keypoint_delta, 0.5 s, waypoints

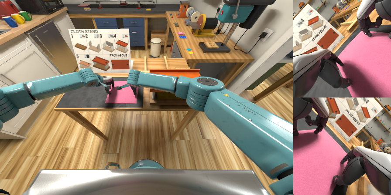R -80 501 442, 0 100 0, -11 0 99, 30, tips 14 16 124, 15 78 125, 6 43 74. L -242 501 449, 0 100 1, -14 1 -99, 31, tips 15 -14 124, 15 -78 125, 6 -44 74. Base. Head 0 53. Camera 517, 0 80 60, 100 0 0

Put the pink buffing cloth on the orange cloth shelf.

R499505501498500521503501476t501516498i502486498m500500495 L499505500503499523497500477t501484498i501515498m500500495
